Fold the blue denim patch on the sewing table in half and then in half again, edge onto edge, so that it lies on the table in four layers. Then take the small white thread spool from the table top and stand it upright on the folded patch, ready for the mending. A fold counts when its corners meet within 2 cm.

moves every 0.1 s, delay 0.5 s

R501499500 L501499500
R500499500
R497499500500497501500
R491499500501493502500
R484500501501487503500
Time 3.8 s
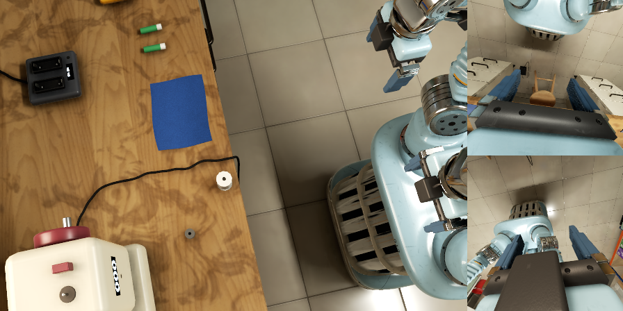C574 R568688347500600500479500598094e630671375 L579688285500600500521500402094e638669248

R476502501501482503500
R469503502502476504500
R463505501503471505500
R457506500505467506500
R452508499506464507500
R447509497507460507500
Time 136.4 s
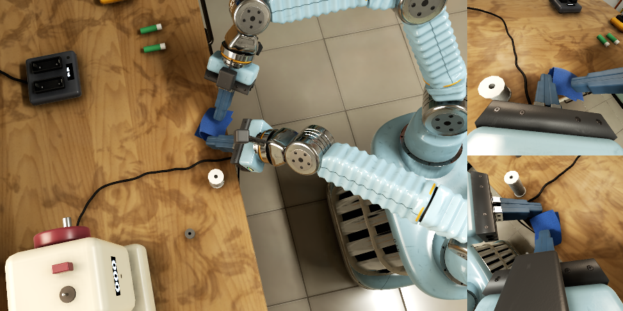C574 R491726335474575439408500539000e585686383 L486727321420556522527500596000e603683268

R493499504500497500500 L498499505500494500500
R496499502500498500500 L499500504500496500500
R498498501
L500500500500498500500
L501500500500499500500
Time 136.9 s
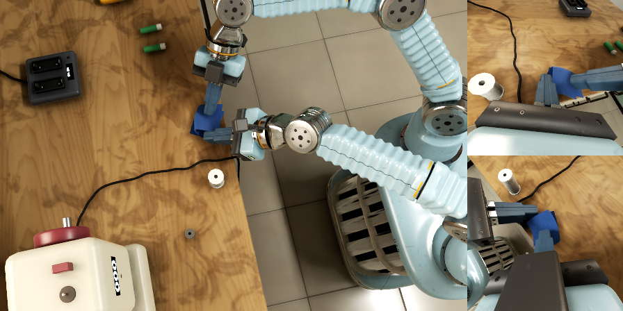C574 R486726339479574436405500531000e577692383 L485727324418556511513500599000e602686278

hold
hold
R502496501500497500500
R504494502500494501500
R508494504500489501500
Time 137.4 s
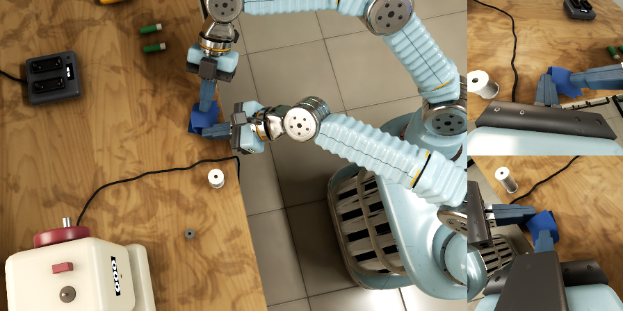C574 R483726340481574436404500528000e573695383 L484727326417556506507500600000e602688281

R512496505500486500500
R512500505500485500500
R510503504500488500500
R507505502500492500500
R504504501
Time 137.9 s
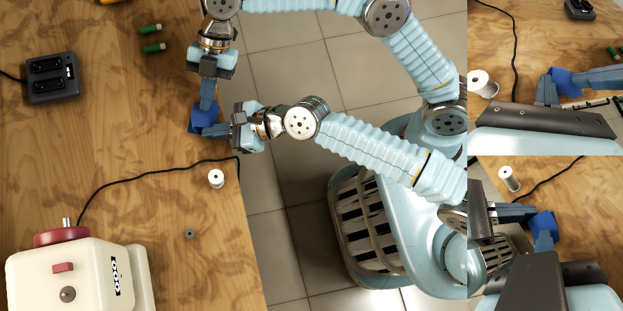C574 R484725341484574435403500523000e572696383 L484727326417556505506500600000e602688282

R502503500
R501501499
R501501498501501500500
R501501497501502500500
R501501495501504500500
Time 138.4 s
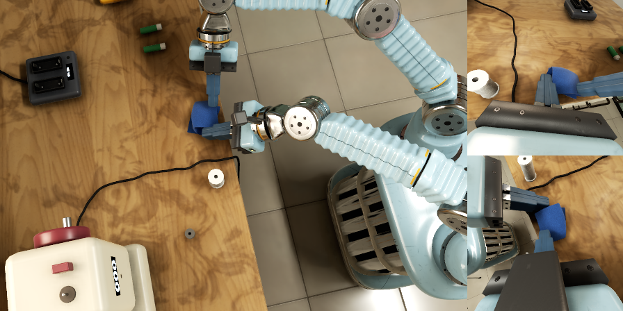C574 R488727343496574433400499505000e569699383 L484727326417556505506500600000e602688282

R500501495500505500500
R500501494500506500500
R500501495500505500500
hold
hold
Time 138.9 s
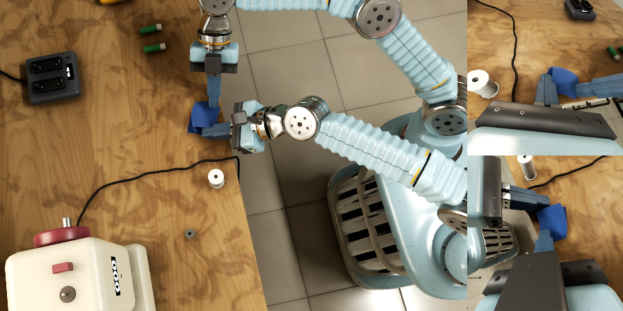C574 R488727342496574433400499506000e569699383 L484727326417556505506500600000e602688282

R500501498500501500500
hold
hold
hold
L501497499
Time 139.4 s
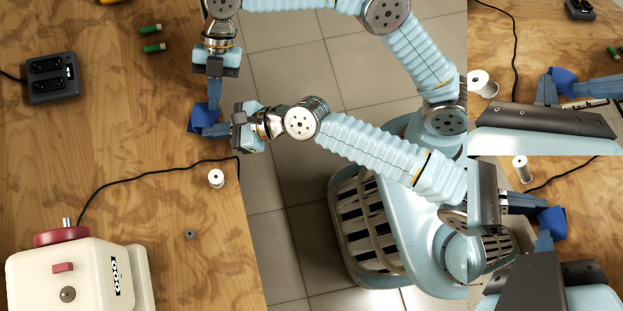C574 R488727341491574434401499513000e572696384 L484727326417556505506500600000e602688282

L502493498
L504485494
L507478491500501500540
R501501498 L513473486500504501540e513485483
L518471482500508501540e519479473
L522473473501511502540
L522479464501511501532
